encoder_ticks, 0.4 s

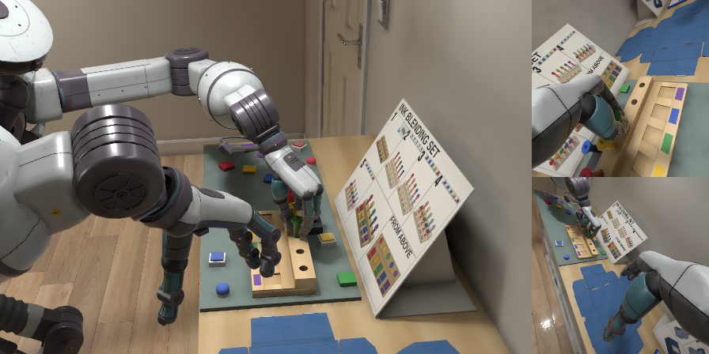R joints 88 112 -34 101 127 -74 -32, 499 -636 291, 0 0 -100, 87 50 0, 119, tips 21 -14 152, 30 130 154, 6 130 155. L joints 125 18 -85 100 68 -63 37, 720 -215 72, 2 -1 -100, -64 77 -3, 3, tips 21 -40 153, 24 -72 155, 9 -55 79. Torso joints 280. Base. Camera 443 -1235 763, 18 86 -48, 98 -22 -3
3048,3325,1658,3195,3493,1201,1683,119,21,-14,152,30,130,154,6,130,155,3475,2249,1081,3190,2818,1329,2468,3,21,-40,153,24,-72,155,9,-55,79,280,0,0,2048

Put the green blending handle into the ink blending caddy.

3048,3325,1658,3195,3493,1201,1683,119,21,-13,152,30,130,154,6,130,155,3475,2249,1081,3190,2817,1330,2468,6,22,-39,153,24,-74,155,9,-55,79,280,0,0,2048
